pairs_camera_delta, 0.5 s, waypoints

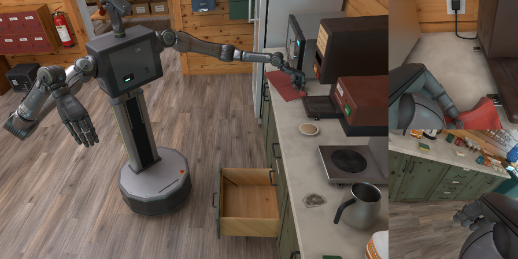R -422 11 1135, 9 77 63, 63 44 -64, 114, tips 18 -13 147, 25 124 148, 5 125 149, -15 125 145, -33 123 122. L 677 -255 1849, 18 97 14, -98 19 -10, 0, tips 19 -47 145, 20 -66 146, 7 -52 83, -11 -48 74, -25 -48 67. Camera 1947, -10 -77 -63

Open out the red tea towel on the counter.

R: position x=+0 y=+0 z=+0 rotation rx=+0.0 ry=+0.1 rz=+0.0 | L: position x=-7 y=-1 z=-2 rotation rx=+0.0 ry=+0.1 rz=+0.1 thumb thumb_x=+0 thumb_y=+0 thumb_z=+1 index index_x=+0 index_y=+1 index_z=+1 middle middle_x=+0 middle_y=+0 middle_z=-6 ring ring_x=-1 ring_y=-1 ring_z=-6 little little_x=+0 little_y=+0 little_z=-5
